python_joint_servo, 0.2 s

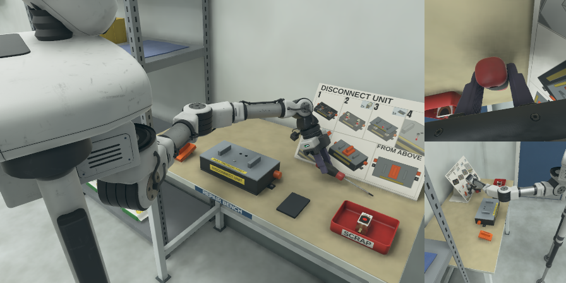R joints -42 88 92 63 -116 -69 59, 911 -3 46, 14 -52 -84, 96 27 0, 32. Torso joints 636. Base. Camera 100 -541 649, 47 74 -48, 83 -55 -3
arm.servo_j([-0.725, 1.533, 1.604, 1.104, -2.028, -1.200, 1.022])
arm.gripper.move(0.032)
torso.move(0.636)
base.move(0.000, 0.000, 0.000)

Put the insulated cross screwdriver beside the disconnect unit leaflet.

arm.servo_j([-0.722, 1.504, 1.630, 1.094, -1.996, -1.181, 1.035])
arm.gripper.move(0.022)
torso.move(0.639)
